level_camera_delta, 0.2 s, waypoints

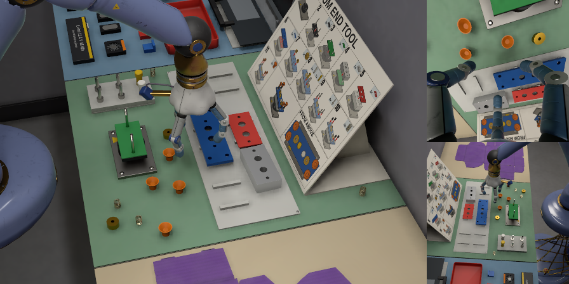R -46 1004 1077, -1 100 1, 51 0 86, 84, tips 0 -50 147, 44 25 147, -43 25 147. Base. Camera 1092, 0 69 73, 100 0 0

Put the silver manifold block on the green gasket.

R529502497499517499499t500500500i500500500m500500500 B500500500
